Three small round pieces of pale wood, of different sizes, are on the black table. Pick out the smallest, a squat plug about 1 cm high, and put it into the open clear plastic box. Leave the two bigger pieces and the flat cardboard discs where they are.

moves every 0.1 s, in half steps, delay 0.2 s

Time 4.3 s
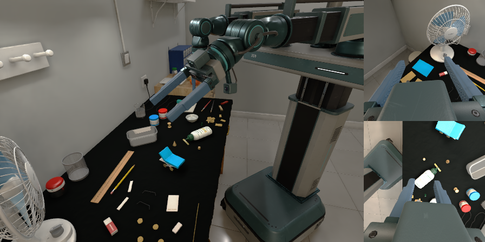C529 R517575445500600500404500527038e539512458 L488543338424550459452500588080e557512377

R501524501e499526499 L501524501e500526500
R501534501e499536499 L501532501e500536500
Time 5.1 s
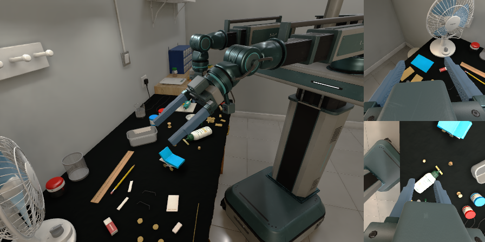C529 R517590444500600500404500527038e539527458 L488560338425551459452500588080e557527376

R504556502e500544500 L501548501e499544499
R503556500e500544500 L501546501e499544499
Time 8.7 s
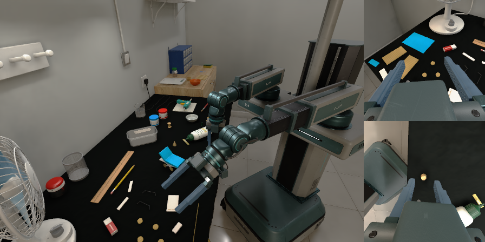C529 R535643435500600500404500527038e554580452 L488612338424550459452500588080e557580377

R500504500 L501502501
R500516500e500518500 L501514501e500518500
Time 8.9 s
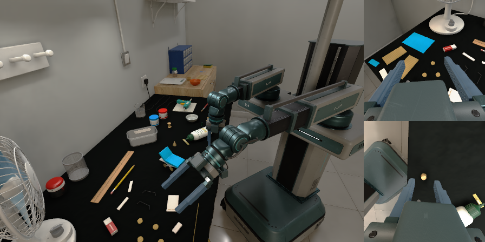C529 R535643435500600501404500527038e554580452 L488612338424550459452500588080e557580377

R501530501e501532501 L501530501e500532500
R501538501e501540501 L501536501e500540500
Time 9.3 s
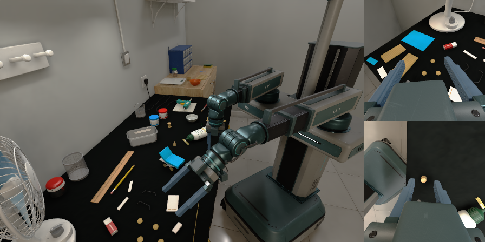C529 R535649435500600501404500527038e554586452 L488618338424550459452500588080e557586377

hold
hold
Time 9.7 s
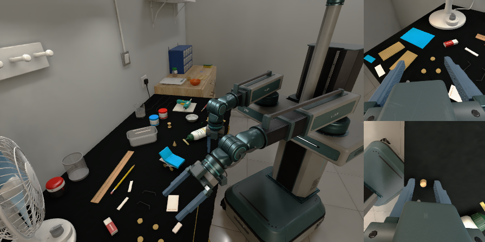C529 R535651435500600501404500527038e553589451 L488620338424550459452500588080e557589377

R501498501499500501472
hold
R503498500500500500500
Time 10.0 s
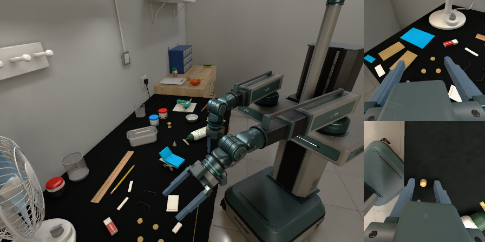C529 R534651435500600500404500527038e554589452 L488620338424550459452500588080e557589377

hold
R501498501
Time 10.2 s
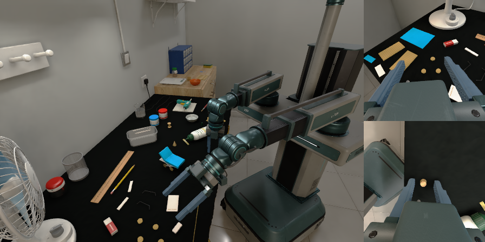C529 R535651435500600500404500527037e554589452 L488620338424550459452500588080e557589377

hold
R501498501500500500496
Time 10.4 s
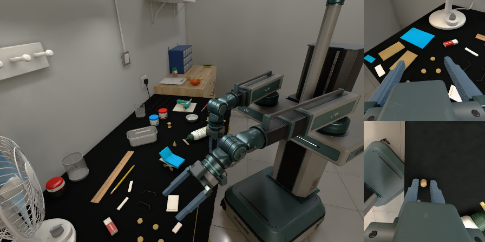C529 R535651435500600500404500527013e554589452 L488620338424550459452500588080e557589377

hold
hold
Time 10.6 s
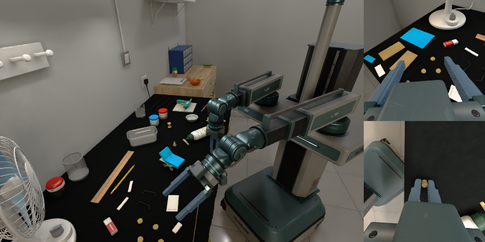C529 R535651435500600500404500527012e554589452 L488620338424550459452500588080e557589377

hold
R501496501 L503494500
R501484501e500488500 L503484500e500488500
R501468501e500472500 L501468501e500472500
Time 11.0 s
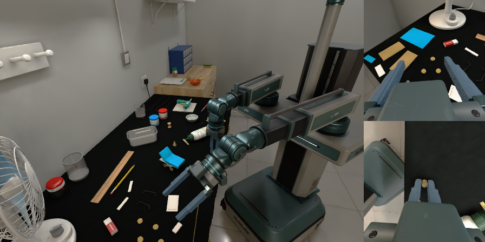C529 R535651435500600501404500527012e554588452 L488620338424550459452500588080e557588377

R501454501e500460500 L501452501e501460501
R501444501e500456500 L501442501e504456502
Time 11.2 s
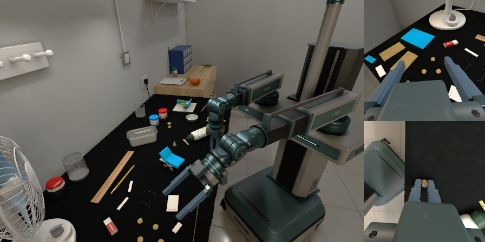C529 R535647435500600501404500527012e554586452 L488616338424550459452500588080e557586377

R500440500e500456500 L501440501e504456502
R500440500e500456500 L501442501e503456500
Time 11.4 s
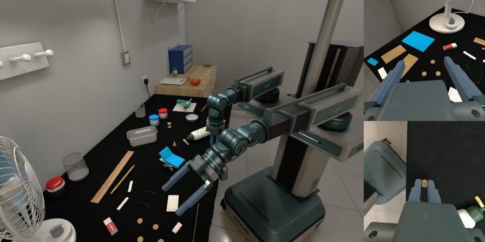C529 R535643435500600501404500527012e554581452 L488612338423549459452500588080e557581377

R503442500e500456500 L501446501e501456501
R503444500e501456501 L501450501e500456500
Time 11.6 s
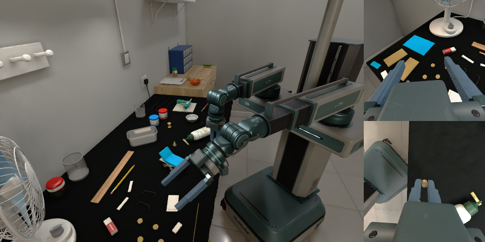C529 R534638435500600501404500527012e553575452 L488606338423549458452500588080e558575377

R501452501e500456500 L501458501e497456497
R501468501e500470500 L501472501e497470497
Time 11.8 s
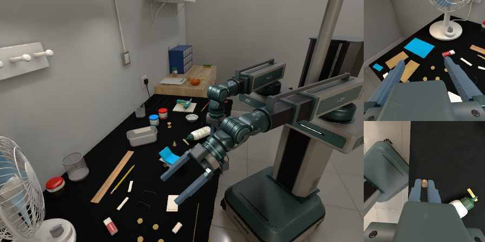C529 R535632435500600501404500527012e554570452 L488600338423549459452500588080e558570377

hold
hold
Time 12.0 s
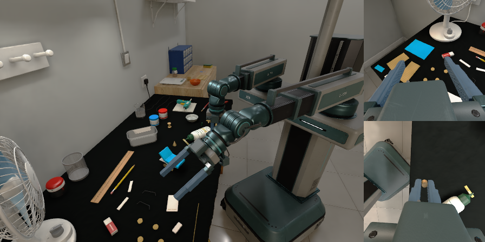C529 R535629435500600501404500527012e554567452 L488598338424550459452500588080e557567377

hold
hold
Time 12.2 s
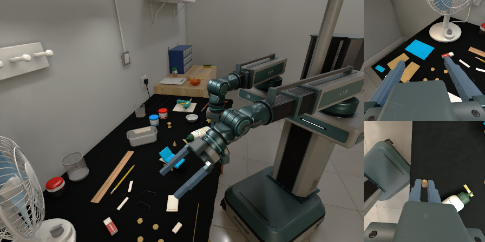C529 R535630435500600501404500527012e554567452 L488598338424550459452500588080e557567377

R478498509500496500500
R452498518500490500500
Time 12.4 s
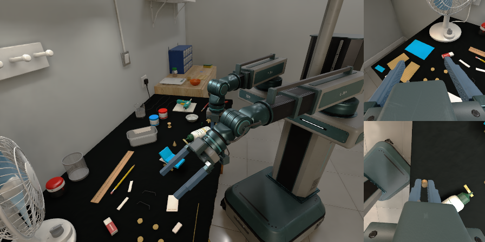C529 R535630435500600501404500527012e554567452 L488598338424550459452500588080e557567377

R425498527500486500500
R410498531500482500500
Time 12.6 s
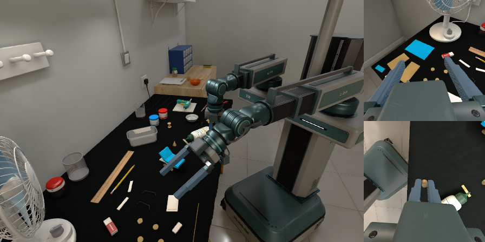C529 R528630438501600500403500522012e549567453 L488598338424550459452500588080e557567377

R402498534500480500500
R402498534501480501500
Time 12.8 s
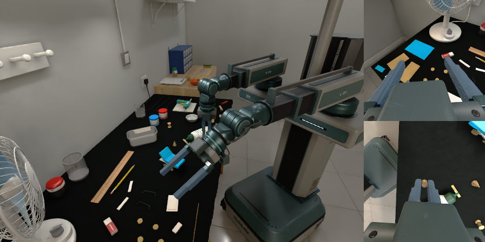C529 R517630441501600500401501515012e540567455 L488598338424550459452500588080e557567377

R402498534501480501500
R402498534500480503500
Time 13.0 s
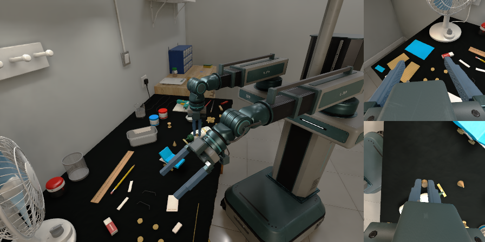C529 R509630444501600500400501510012e530567457 L488598338424550459452500588080e557567377

R402498534500480503500
R403496535501480501500 L503496500
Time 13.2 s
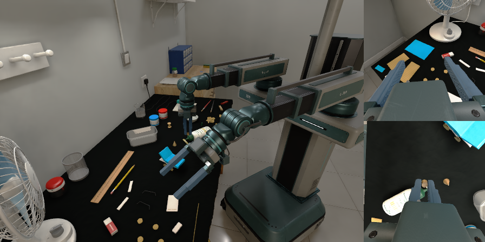C529 R498630447501600500400501502012e520567459 L488598338424550459452500588080e557567377

R403496535500480500500
R402498534500482500500
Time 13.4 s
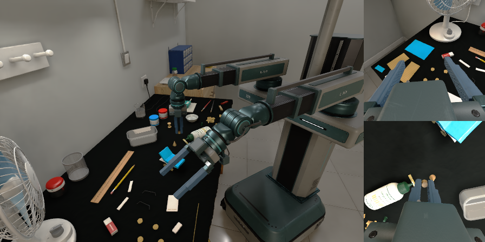C529 R487630451500600500400500494012e510567461 L488598338424550459452500588080e557567377

R402498534501482501500
R402498534501480501500
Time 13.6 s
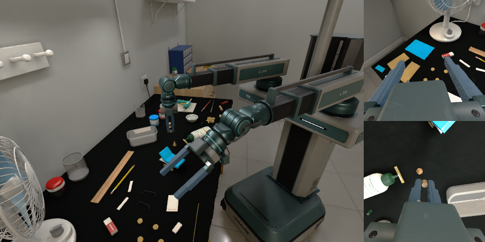C529 R476629455501600500401501487012e499567464 L488598338424550459452500588080e557567377

R402498534500480500500
R403498532500480500500
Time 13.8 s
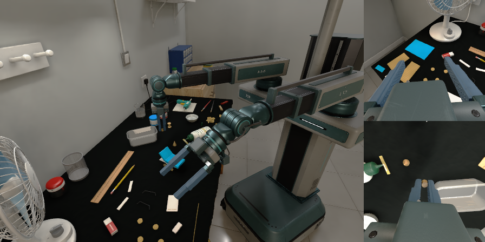C529 R465630458500600500402500480012e489567466 L488598338424550459452500588080e557567377

R412498530501482501500
R426498525500486503500
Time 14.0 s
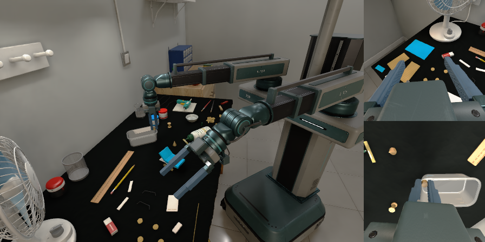C529 R452630462501600500404501471012e478567469 L488598338424550459452500588080e557567377

R448498520499490501500
R465498512500492500500
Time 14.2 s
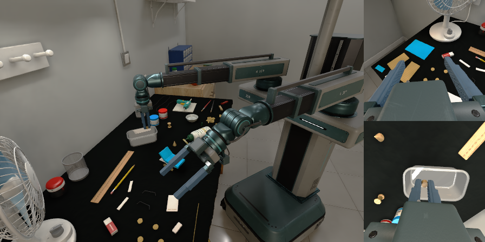C529 R446630464500600500406500467012e470567471 L488598338424550459452500588080e557567377

R484496506
hold
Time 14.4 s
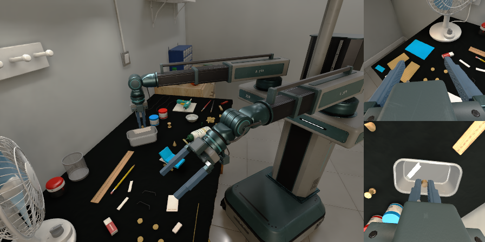C529 R442630466500600500407500464012e466567472 L488598338424550459452500588080e557567377

hold
hold
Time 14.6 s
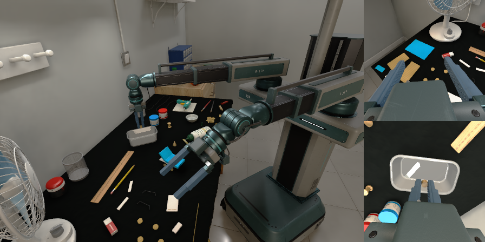C529 R441630466500600500407500464012e465567472 L488598338424550459452500588080e557567377

hold
hold
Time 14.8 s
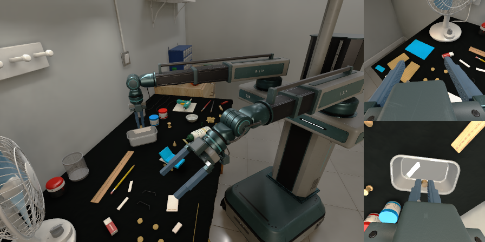C529 R441630466500600500407500464012e466567472 L488598338424550459452500588080e557567377

hold
R501498499
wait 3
R501502501 L501502501
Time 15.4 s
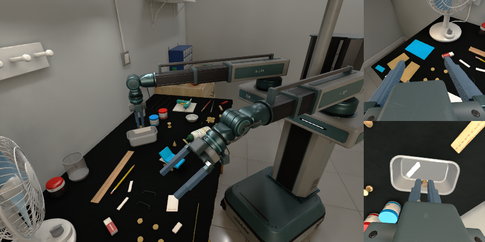C529 R441630466500600500407500464012e466567472 L488598338424550459452500588080e557567377

R501514501e500518500 L501514501e499518499
R501530501e500532500 L500528500e499532499
R501542499e500542500 L501542499e497542497
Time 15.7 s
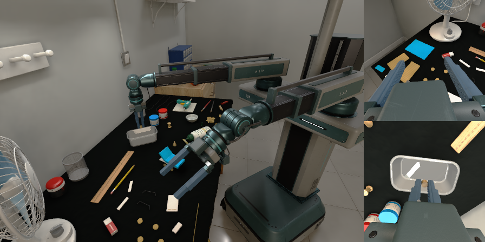C529 R441631466500600500407500464012e466568472 L488600338424550459452500588080e557568377

R501552499e500544500 L503552500e496544498
R503554500e500544500 L503552500e496544498
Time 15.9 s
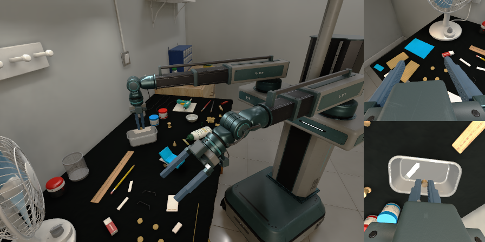C529 R441636466500600500407500464012e465573472 L488605338424550459452500588080e557573377

R501554501e500544500 L501550501e496544498
R501552501e500544500 L503546500e499544499
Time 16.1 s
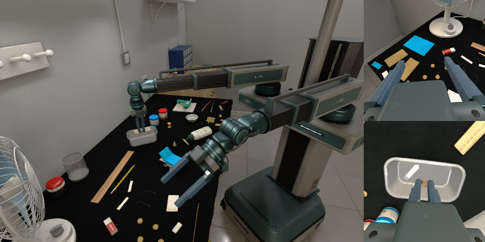C529 R441640466500600500407500464012e466578472 L488609338424551459452500588080e557578376

R500548500e500544500 L503540500e500544500
R503534500e500538500 L503528500e503538500
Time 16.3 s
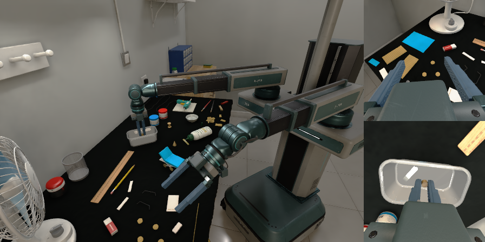C529 R441645466500600500407500464012e465583472 L488614338425552459452500588080e557583376

R503516500e500520500 Le501520501
Re500504500
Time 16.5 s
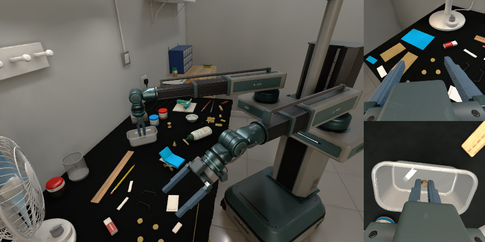C529 R441650466500600500407500464012e465587472 L488619338424550459452500588080e557587377

hold
hold
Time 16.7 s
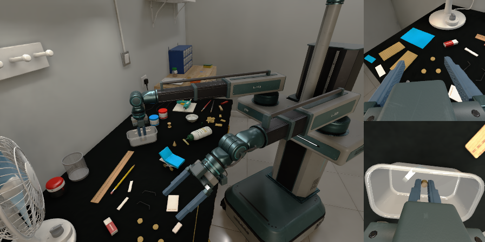C529 R441651466500600500407500464012e466588472 L488619338424550459452500588080e557588377

R500498500500500500537
hold
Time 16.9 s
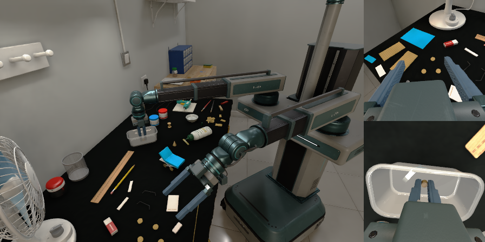C529 R441651466500600500407500464012e466588472 L488619338424550459452500588080e557588377

hold
hold
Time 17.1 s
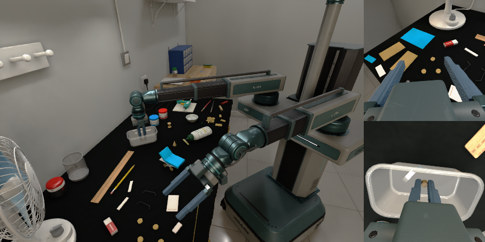C529 R441651466500600500407500464018e465588472 L488619338424550459452500588080e557588377

hold
hold
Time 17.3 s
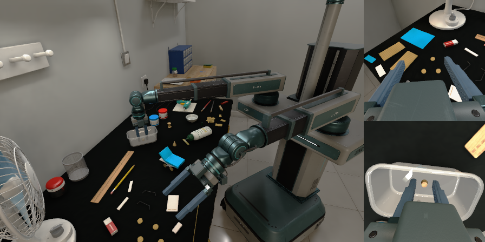C529 R441651466500600500407500464046e465588472 L488619338424550459452500588080e557588377

hold
hold
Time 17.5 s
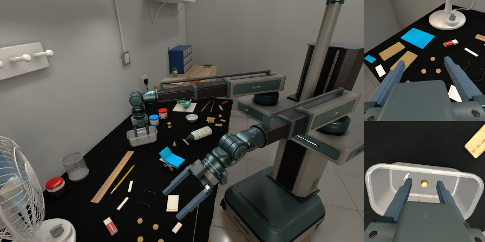C529 R441651466500600500407500464049e465588472 L488619338424550459452500588080e557588377

R503496500 L500496500
R503488500e500492500 L500488500e499492499
R500474500e500478500 L501474501e500478500
R500458500e500464500 L503456500e501464501
R501444501e500456500 L503444500e503456500
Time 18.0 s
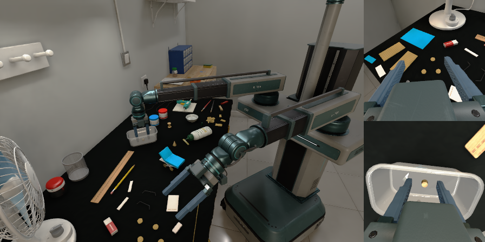C529 R441649466500600500407500464049e465586472 L488618338424550459452500588080e557586377

R503438500e503454500 L503440500e504454502
R503438500e501456499 L503440500e503456500
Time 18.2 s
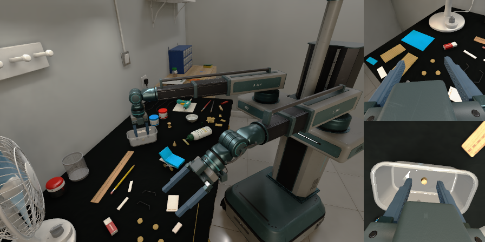C529 R441644466500600500407500464049e465581472 L488612338424549459452500588080e557581377

R501438499e500456500 L500444500e500456500
R501440501e500456500 L500448500e500456500
